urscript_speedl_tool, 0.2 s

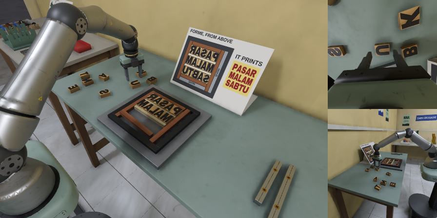R -162 527 868, -1 100 0, 86 0 52, 62. Base. Camera 587, -1 66 75, 100 1 0

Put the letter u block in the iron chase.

speedl(in_tool([0.007, 0.003, 0.008, 0.00, 0.00, 0.00]), a=5)
rq_move(112)
set_base([0.000, 0.000, 0.00])
